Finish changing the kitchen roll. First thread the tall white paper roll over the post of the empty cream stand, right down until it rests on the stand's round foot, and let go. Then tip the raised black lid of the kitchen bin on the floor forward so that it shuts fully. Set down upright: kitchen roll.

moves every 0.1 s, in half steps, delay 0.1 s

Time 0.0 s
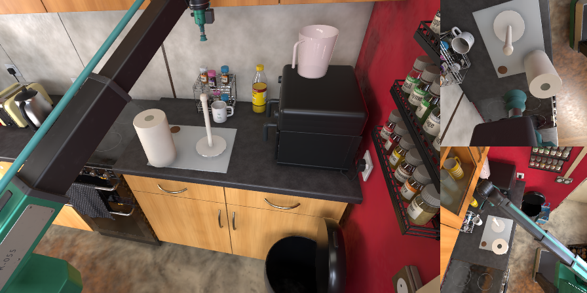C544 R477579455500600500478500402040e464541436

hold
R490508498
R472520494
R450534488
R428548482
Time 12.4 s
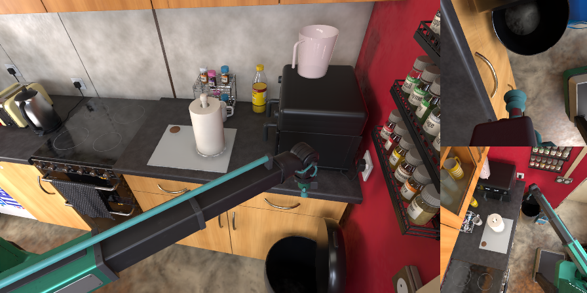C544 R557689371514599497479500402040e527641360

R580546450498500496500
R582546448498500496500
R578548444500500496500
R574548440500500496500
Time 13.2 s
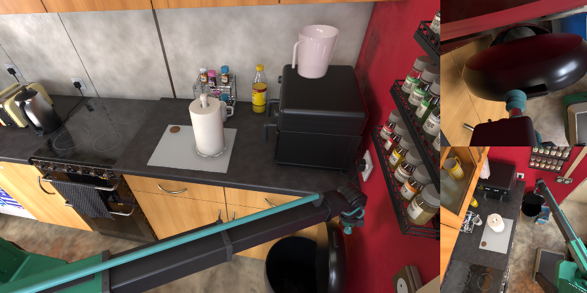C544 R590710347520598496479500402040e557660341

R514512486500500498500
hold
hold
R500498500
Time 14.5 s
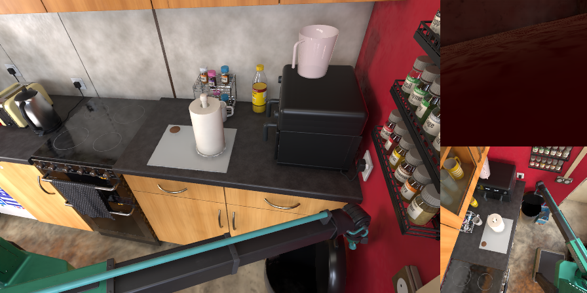C544 R595729343521598496479500402040e562676337

R466520508500500504500
R458508510
R452506510500500504500
R442508512502500506500
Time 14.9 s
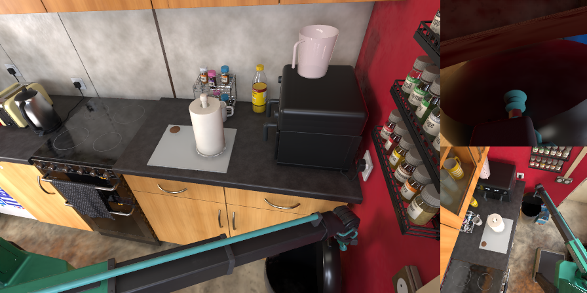C544 R588733345519598496479500402040e556681339

R428514516502500506500
R418522518502500506500
R414528518502500508500
R416538518502500510500
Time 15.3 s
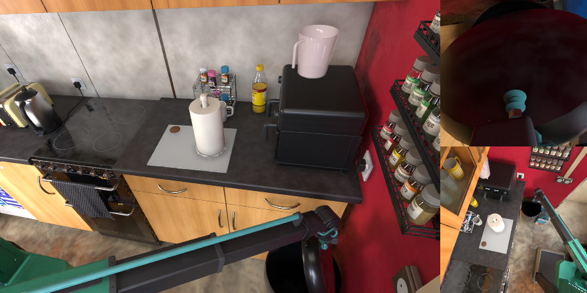C544 R571737348514599497479500402040e544684341

R420548518502500510500
R422560516502500510500
R428566514502500508500
R436570512502500508500
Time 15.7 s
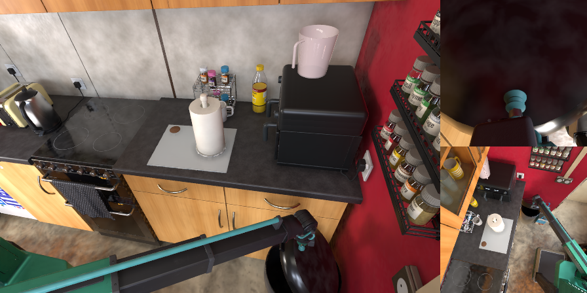C544 R554749352507600498479500402040e530692343

R440572510502500508500
R450578508502500508500
R458584506502500506500
R468586506500500504500
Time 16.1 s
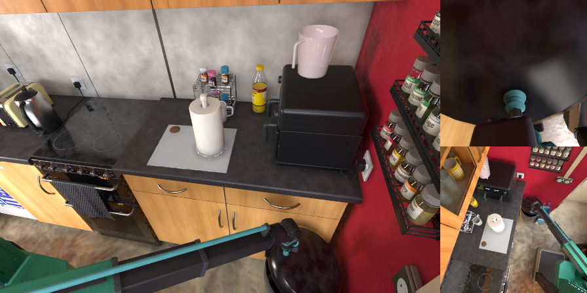C544 R541766354501600500479500402040e520707344

R474578504
R482562504
R492542502
R496528502
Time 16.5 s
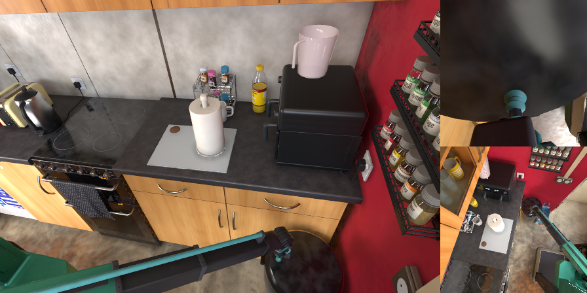C544 R536781355500600500479500402040e516722345

R498518502
R500512502
R500510502
R500508500
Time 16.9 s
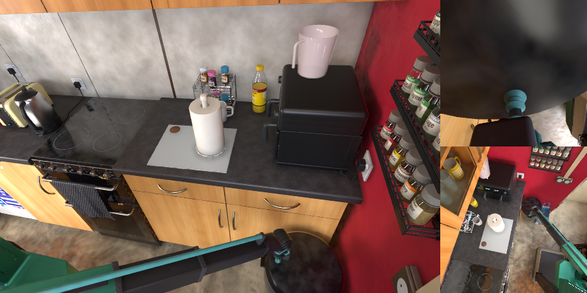C544 R536785356500600500479500402040e515726346

hold
R500500500
hold
R500498500
R500480498
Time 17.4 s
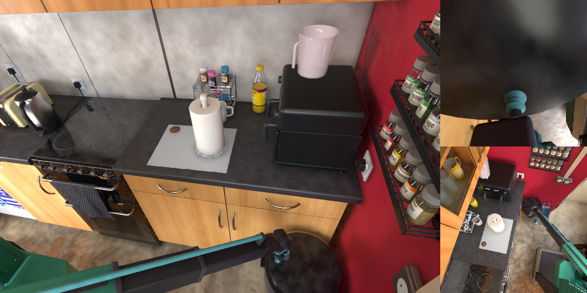C544 R536786356500600500479500402040e515727346

R496458498
R486430496
R474412494
R462410490
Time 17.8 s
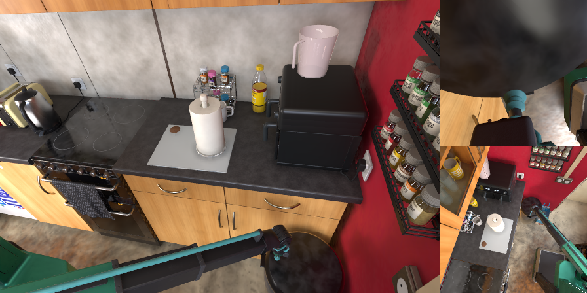C544 R534774355500600500479500402040e514719345

R456414488
R464434490
R478456494
R490478496
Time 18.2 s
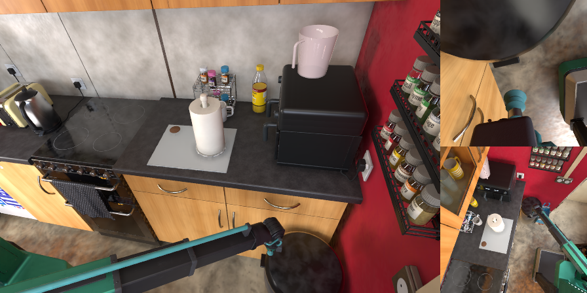C544 R525757353500600500479500402040e504700343

hold
hold
hold
hold
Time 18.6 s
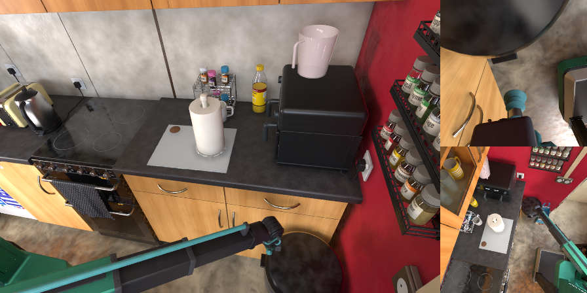C544 R525756353500600500479500402040e504699342

hold
hold
hold
hold
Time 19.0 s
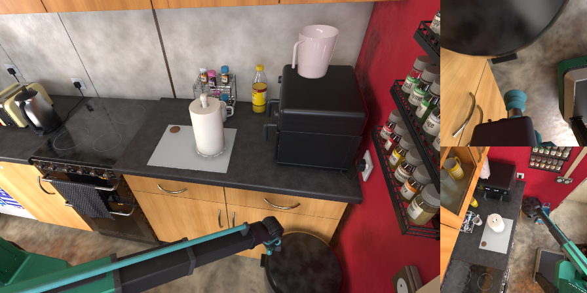C544 R525756353500600500479500402040e504699342

hold
hold
hold
hold
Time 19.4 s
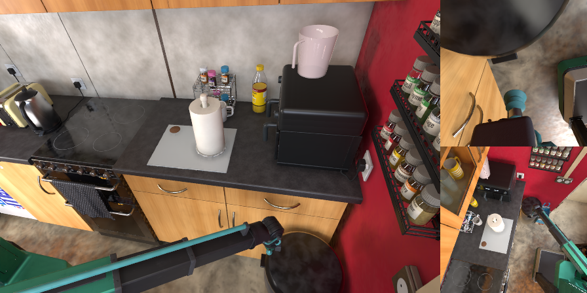C544 R525756353500600500479500402040e504699342

done
